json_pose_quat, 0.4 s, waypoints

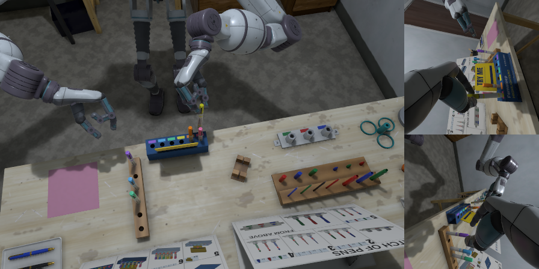R 724 -89 185, 60 37 -71, -52 85 0, 16, tips 21 32 153, 23 84 155, 9 54 93. L 649 209 192, 63 39 -67, -64 75 -17, 0, tips 22 -44 153, 24 -72 154, 9 -56 79. Base. Camera 1138 203 987, -44 1 -90, 1 100 1
{"right": {"position": [0.724, -0.089, 0.185], "rotation": [0.366, -0.250, 0.891, 0.105], "gripper": 0.016, "thumb": [0.021, 0.032, 0.153], "index": [0.023, 0.084, 0.155], "middle": [0.009, 0.054, 0.093]}, "left": {"position": [0.649, 0.209, 0.192], "rotation": [0.401, -0.349, 0.845, 0.063], "gripper": 0.000, "thumb": [0.022, -0.044, 0.153], "index": [0.024, -0.072, 0.154], "middle": [0.009, -0.056, 0.079]}, "base": [0.000, 0.000, 0.000]}

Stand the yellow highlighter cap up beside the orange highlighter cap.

{"right": {"position": [0.724, -0.089, 0.186], "rotation": [0.366, -0.250, 0.890, 0.105], "gripper": 0.017, "thumb": [0.021, 0.032, 0.154]}, "left": {"position": [0.677, 0.117, 0.184], "rotation": [0.465, -0.253, 0.818, 0.227], "thumb": [0.027, -0.069, 0.143], "index": [0.028, -0.048, 0.145]}}
